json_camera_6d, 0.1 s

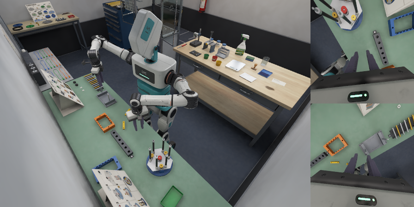R -443 -168 1327, 0 71 71, 2 -71 71, 37. L -109 162 1085, 0 71 70, -91 30 -30, 32. Base. Camera 1935, 0 -70 -71
{"right": {"position": [-0.443, -0.168, 1.327], "rotation": [-1.000, -0.016, 0.016, 0.023, -0.708, 0.706], "gripper": 0.037}, "left": {"position": [-0.109, 0.162, 1.085], "rotation": [0.424, 0.637, -0.644, -0.906, 0.300, -0.299], "gripper": 0.032}, "base": [0.000, 0.000, 0.000]}

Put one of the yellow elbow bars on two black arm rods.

{"right": {"position": [-0.442, -0.167, 1.328], "rotation": [-1.000, -0.016, 0.017, 0.023, -0.707, 0.707], "gripper": 0.037}, "left": {"position": [-0.145, 0.154, 1.132], "rotation": [0.353, 0.665, -0.658, -0.936, 0.248, -0.251], "gripper": 0.035}, "base": [0.000, 0.000, 0.000]}
